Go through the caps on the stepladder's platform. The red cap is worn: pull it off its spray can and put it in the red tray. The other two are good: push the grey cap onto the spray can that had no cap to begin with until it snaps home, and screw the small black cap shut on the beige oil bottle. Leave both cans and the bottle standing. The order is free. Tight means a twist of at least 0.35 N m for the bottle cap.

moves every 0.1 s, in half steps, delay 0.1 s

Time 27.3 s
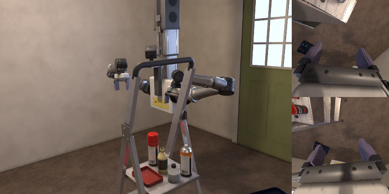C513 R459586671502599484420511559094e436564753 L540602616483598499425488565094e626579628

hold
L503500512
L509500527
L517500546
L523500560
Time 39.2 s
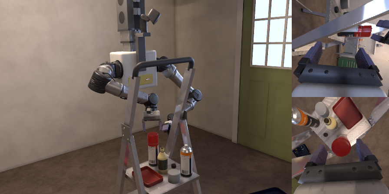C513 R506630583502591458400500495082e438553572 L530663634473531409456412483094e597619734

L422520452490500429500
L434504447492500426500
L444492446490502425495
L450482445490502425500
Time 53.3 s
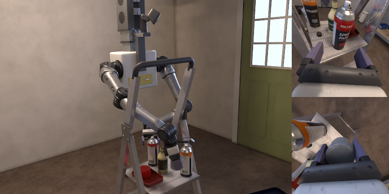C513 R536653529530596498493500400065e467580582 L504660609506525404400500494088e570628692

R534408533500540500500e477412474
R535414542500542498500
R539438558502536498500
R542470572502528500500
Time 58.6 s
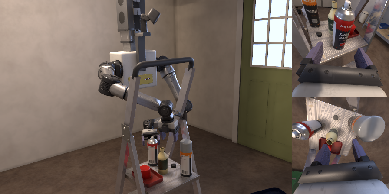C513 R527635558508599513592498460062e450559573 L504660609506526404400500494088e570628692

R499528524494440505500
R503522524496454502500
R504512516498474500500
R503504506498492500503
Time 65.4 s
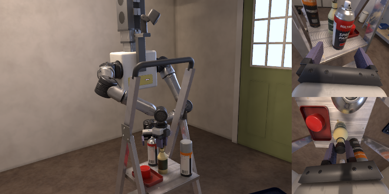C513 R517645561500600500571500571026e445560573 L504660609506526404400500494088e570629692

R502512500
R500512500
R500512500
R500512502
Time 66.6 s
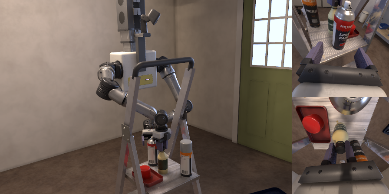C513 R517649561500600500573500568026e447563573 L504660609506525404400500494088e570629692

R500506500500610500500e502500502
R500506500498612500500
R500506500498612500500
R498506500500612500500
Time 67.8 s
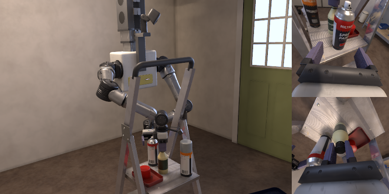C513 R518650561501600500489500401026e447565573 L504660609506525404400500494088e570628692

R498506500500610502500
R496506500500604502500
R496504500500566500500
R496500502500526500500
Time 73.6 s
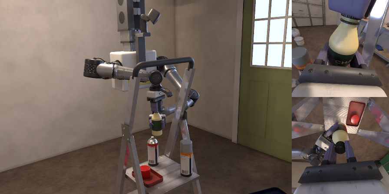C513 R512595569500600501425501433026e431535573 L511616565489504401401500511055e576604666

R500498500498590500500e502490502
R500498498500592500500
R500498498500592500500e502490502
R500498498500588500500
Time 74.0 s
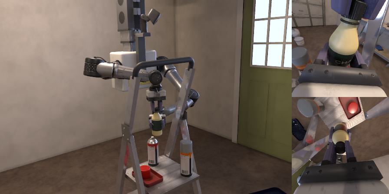C513 R512595569500600501401500487026e432534573 L511616565489504401401500511055e576604666

R500498500498576498500
R502500500498566498500e500490502
R502498498500560500500 L500500500
R500498498500556500500
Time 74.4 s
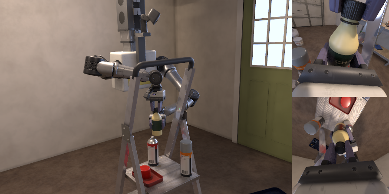C513 R512596569500600500407500538027e432532573 L511616566487504401401500513055e577604666

R500498498500538498500
hold
hold
L500500500500496498523
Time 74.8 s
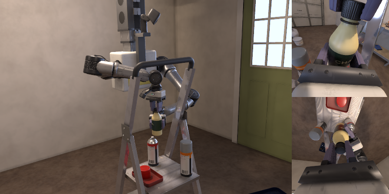C513 R511595569500600500417500556027e432531574 L511616566488504401401500512055e577604666

hold
hold
hold
hold
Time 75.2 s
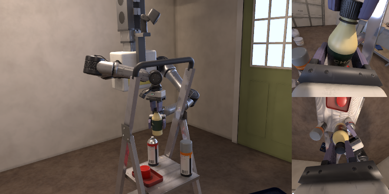C513 R512595569501600500418500557027e432531574 L511616566489504401401500511076e576604666

hold
hold
hold
L502500518
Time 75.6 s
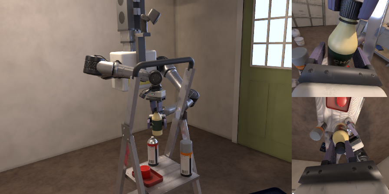C513 R512595569501600500418500557027e432531574 L511616566489504401401500511078e576604666

R500502500500504500500 L504498540
R505524493500518500500 L507498562e534506531
R512548483500534500500 L508498574e536508536
R517570474500550500500 L509498578e537512542
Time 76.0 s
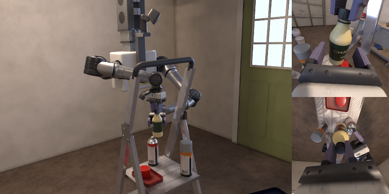C513 R512599568500600500423500564027e432532573 L512616575489504401401500511078e581605670

R519584470500560500500 L509498578e533512543
R517594472500552500500 L507496566
R514598478500540500500 L505498550
R507600487500524500500 L501498526
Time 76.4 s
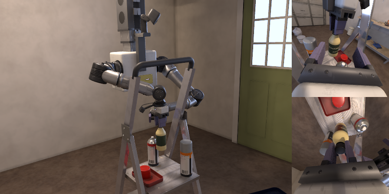C513 R516621562500600501456500590027e441544572 L514615592489504401401500511078e589608680

R502600496498510500500e526548499 L501500508
R500598498 L500500500
R500592500500500500500
R500570500
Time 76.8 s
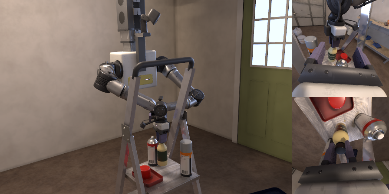C513 R517639561500600500460500592027e445553572 L514615593489504401401500511078e589608680

R500544500
R500526500
R500520500
hold
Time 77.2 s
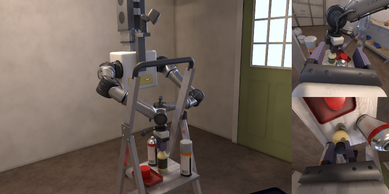C513 R517649561500600500460500592027e448560573 L514615593489504401401500511078e589608680

R500502498500500500517
hold
hold
hold
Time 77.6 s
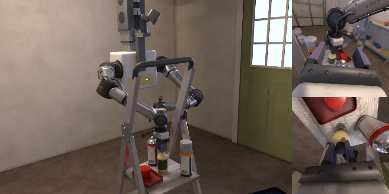C513 R517650561500600500460500592027e448561573 L514615593489504401401500511078e589608680

hold
hold
hold
hold
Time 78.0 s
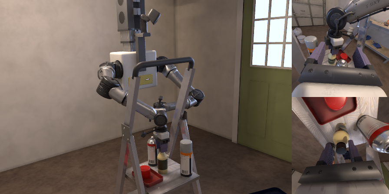C513 R517650561500600500460500592044e448561573 L514615593489504401401500511078e589608680

R500474500
R498444502
R492418505498492502500
R482412516496480504500e471436493
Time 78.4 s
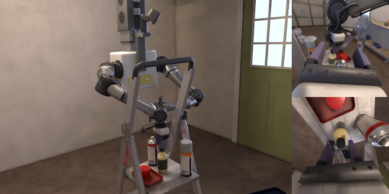C513 R516642561500600500460500592044e446557573 L514615593489504401401500511078e589608680

R462430534491458509500e468438498
R445458546485440514500e464450500 Le500502500
R452474543486430516500e476462501
R475474525486428516500e498464502
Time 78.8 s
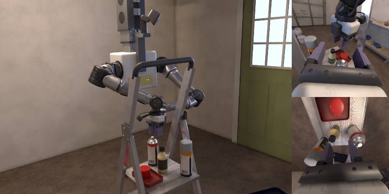C513 R507629569494599491431503572044e439545572 L514615593489504401401500511078e589609680

R491484511487438513500e510478503
R498486504489452511500e510480503
R502490500495474507500
hold
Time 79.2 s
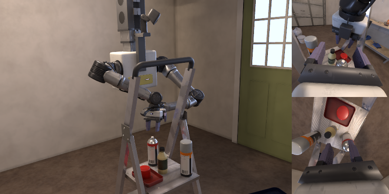C513 R506625571492597479407500538044e439539572 L514615593489504401401500511078e589608681

hold
hold
hold
hold
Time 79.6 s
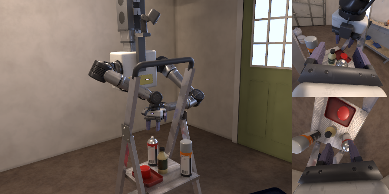C513 R506625571491597479407500537044e440539572 L514615593489504401401500511078e589608680

hold
hold
hold
hold
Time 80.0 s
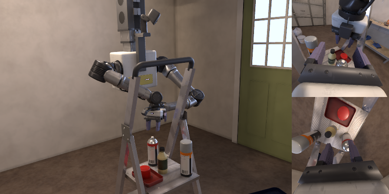C513 R506625571491597479407500537044e440539572 L514615593489504401401500511078e589608680

done
